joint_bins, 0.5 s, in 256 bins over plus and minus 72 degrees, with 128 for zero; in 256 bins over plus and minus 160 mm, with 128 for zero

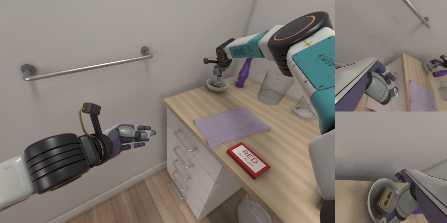R joints -67 128 36 44 101 -39 36, 641 -649 832, -7 -8 -99, 76 -65 0, 93, tips 14 -28 112, 22 121 107, 4 123 111, -13 123 108, -30 117 85. L joints 72 33 -81 130 34 -53 146, 421 -138 898, -13 -94 -32, -88 -4 48, 16, tips 15 -32 122, 21 -63 123, 3 -63 123, -12 -64 119, -27 -65 108. Torso joints 288. Camera 149 -43 1205, 67 -39 -63, -50 -86 0

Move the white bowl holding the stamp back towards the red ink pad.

129 135 105 127 151 138 125 255 129 127 127 128 128 128 128 128 128 128 128 128 128 128 128 128 128 128 128 128 128 128 45 128 128 128 128 128 128 128 128 128 128 128 128 128 128 128 128
